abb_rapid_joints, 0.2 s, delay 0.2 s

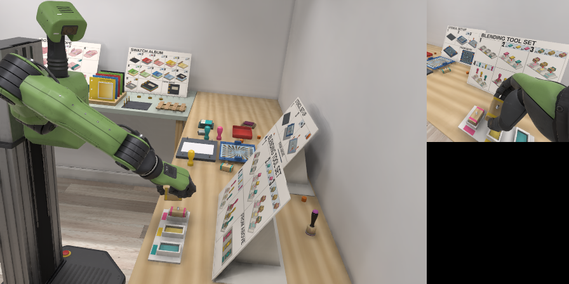R joints -27 129 104 24 143, 517 -280 143, -8 46 -89, 98 20 2, 45, tips 15 15 124, 24 75 125, 6 75 126, -10 43 56. Torso joints 557. Base. Camera 673 -1153 675, -6 92 -39, 99 11 10
MoveAbsJ [-26.5,128.7,104.3,24.1,143.3], vmax, fine, tool0;
g_MoveTo 44.8;
Set_thumb [14.9,15.4,124.5];
Set_index [24.2,75.1,125.4];
Set_middle [6.0,75.2,125.6];
Set_ring [-9.9,42.8,55.8];
Set_torso [556.8];
Set_base [0.0,0.0,0.0];

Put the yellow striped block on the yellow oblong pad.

MoveAbsJ [-35.5,130.6,110.2,3.8,141.6], vmax, fine, tool0;
g_MoveTo 29.9;
Set_thumb [16.0,33.8,121.5];
Set_index [23.4,65.7,123.6];
Set_middle [6.3,66.3,123.1];
Set_ring [-9.9,42.0,56.3];
